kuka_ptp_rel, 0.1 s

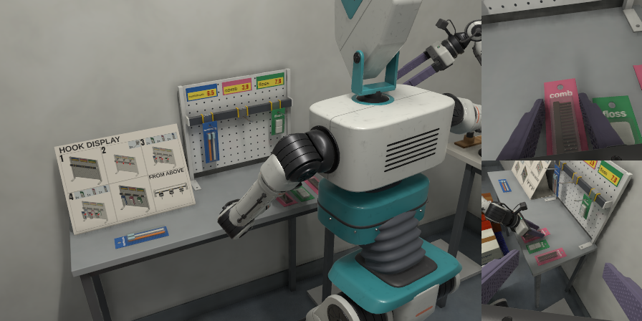R joints -37 70 95 125 -50 96 -15, 288 -336 397, 53 58 -63, 76 -65 3, 128. L joints 34 19 -70 116 -3 -92 -111, 468 30 21, 70 -4 -71, -6 -100 0, 52. Torso joints 305. Base. Camera -649 733 804, 80 -40 -45, -47 -88 -6

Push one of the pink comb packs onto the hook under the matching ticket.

L: GRIP(28.0)
